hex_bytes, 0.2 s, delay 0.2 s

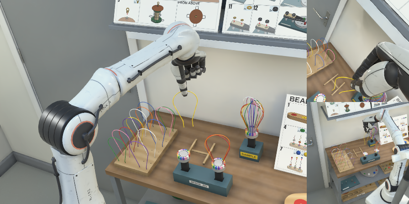R 8 713 1069, 1 100 1, 11 -1 99, 0, tips 21 55 177, 24 75 179, 9 62 100, -14 57 89, -30 56 81. Base. Camera 1098, -8 57 81, 99 14 0

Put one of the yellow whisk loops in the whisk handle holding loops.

6DD6A270C7F47FB5AFFFF800800800800800800800800800800800800800800800800800800
